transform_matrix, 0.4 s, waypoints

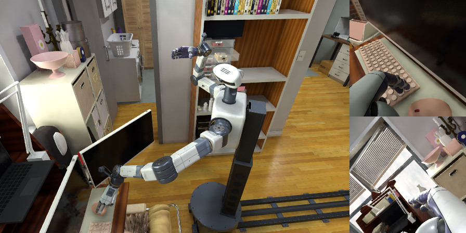R 377 -110 746, 4 100 -8, 99 -3 12, 96, tips 15 -12 123, 21 106 124, 4 106 125, -13 107 122, -28 104 102. L 625 575 92, 42 0 -91, 12 -99 5, 90, tips 15 5 124, 24 -99 126, 6 -101 125, -10 -41 66, -21 -39 59. Base. Camera 48 1023 1118, 26 -77 -58, -95 -31 0
right matrix: -0.116 0.992 0.039 0.377 0.087 -0.029 0.996 -0.110 0.989 0.119 -0.083 0.746; gripper: 0.096; thumb: 0.015 -0.012 0.123; index: 0.021 0.106 0.124; middle: 0.004 0.106 0.125; ring: -0.013 0.107 0.122; little: -0.028 0.104 0.102
left matrix: 0.898 0.117 0.425 0.625 0.129 -0.992 0.001 0.575 0.421 0.053 -0.905 0.092; gripper: 0.090; thumb: 0.015 0.005 0.124; index: 0.024 -0.099 0.126; middle: 0.006 -0.101 0.125; ring: -0.010 -0.041 0.066; little: -0.021 -0.039 0.059
base: 0.000 0.000 0.000

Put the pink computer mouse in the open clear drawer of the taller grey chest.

right matrix: -0.117 0.992 0.039 0.377 0.087 -0.029 0.996 -0.110 0.989 0.120 -0.082 0.746
left matrix: 0.897 0.117 0.425 0.654 0.128 -0.992 0.004 0.587 0.422 0.051 -0.905 0.047; gripper: 0.078; thumb: 0.015 0.000 0.124; index: 0.024 -0.096 0.125; middle: 0.006 -0.097 0.125; ring: -0.010 -0.040 0.065; little: -0.021 -0.039 0.058
